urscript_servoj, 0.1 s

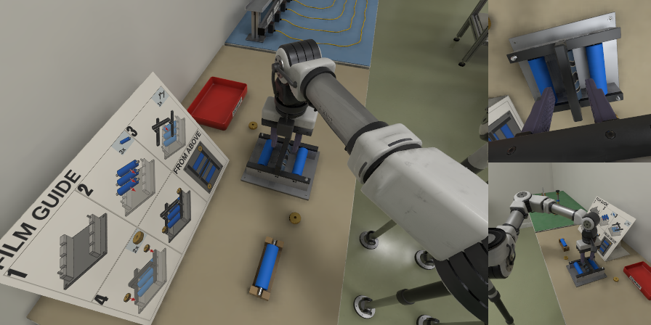R joints -69 105 87 123 76 84 -143, 639 44 99, 0 0 -100, -100 0 0, 42. Torso joints 595. Base. Camera 590 429 576, 22 -52 -82, -94 -33 -4
servoj([-1.2057, 1.8272, 1.5205, 2.1428, 1.3279, 1.4746, -2.5001])
rq_move(157)
set_torso([0.595])
set_base([0.000, 0.000, 0.0000])

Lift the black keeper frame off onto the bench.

servoj([-1.2048, 1.8226, 1.5302, 2.1456, 1.3372, 1.4683, -2.5020])
rq_move(194)
set_base([0.000, 0.000, 0.0001])
